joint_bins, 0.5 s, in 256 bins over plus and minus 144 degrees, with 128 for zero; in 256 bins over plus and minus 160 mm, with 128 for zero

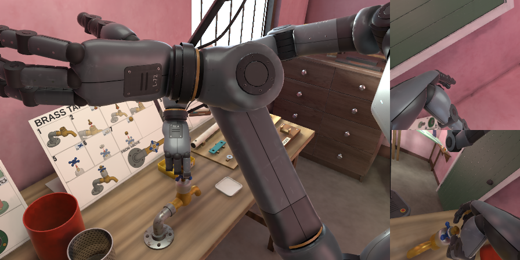R joints 54 48 -60 90 102 -64 -60, 550 -77 171, 1 0 -100, -20 98 0, 15, tips 17 24 107, 26 68 109, 6 44 75, -13 40 66. L joints 26 13 -8 123 -33 -60 128, 621 245 625, 93 -33 17, -33 -94 -2, 96, tips 17 13 122, 29 -106 123, 6 -107 125, -18 -107 121. Torso joints 783. Base. Camera 408 544 721, 14 -82 -55, -98 -17 0

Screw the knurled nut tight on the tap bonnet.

138 112 124 106 129 98 83 16 129 130 129 127 120 128 128 128 128 128 128 128 128 128 128 128 128 128 128 255 128 128 128 128 128 128 128 128 128 128 128 128 128 128 128 128
